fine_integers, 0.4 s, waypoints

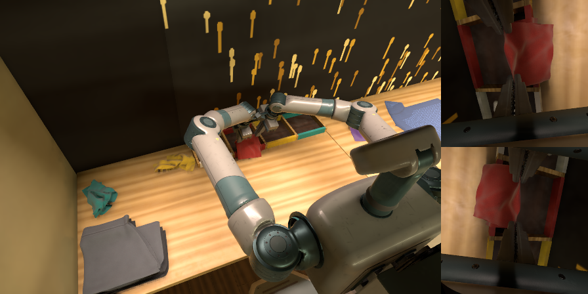R 763 -103 98, 30 15 -94, 95 -4 30, 2. L 766 0 90, 29 -6 -95, -95 4 -30, 3. Base. Camera -119 447 1097, 63 -25 -73, -37 -93 -1
76343,-10291,9831,21336,21031,4883,247,76613,-41,9011,-20328,21299,-3729,291,0,0,0

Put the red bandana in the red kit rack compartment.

80830,-10433,6275,21190,20911,5115,0,81115,-232,5644,-20173,21141,-3947,0,-3,-1,2
